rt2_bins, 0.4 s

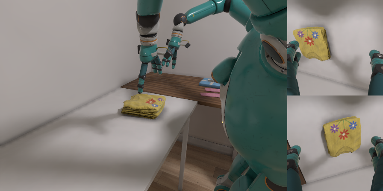R 438 -194 1035, 10 28 -96, -3 96 28, 126, tips 0 -75 146, 12 74 147, -12 74 147. L 407 110 1039, 10 -27 -96, 3 96 -27, 126, tips 0 75 146, 12 -74 147, -12 -74 147. Base. Camera 118 694 1229, 44 -82 -37, -88 -48 -1

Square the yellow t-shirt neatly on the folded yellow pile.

1 128 128 128 128 128 128 0 128 128 128 128 128 128 128 128 128 128 128 128 128 128 128 0 128 128 128 128 128 128 128 128 128 128 128 128
